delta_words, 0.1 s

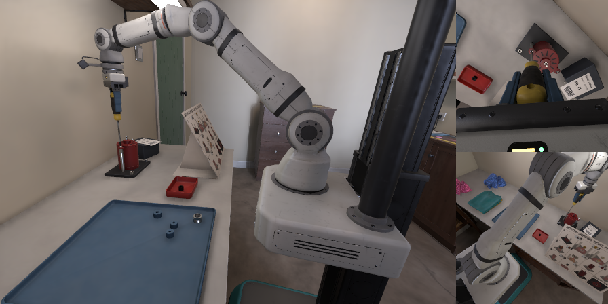R -408 115 801, 0 100 0, -65 0 76, 31. Base. Camera 1164, 2 31 95, 100 -6 0

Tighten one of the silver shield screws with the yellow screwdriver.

R down 3 close 10 B500500500
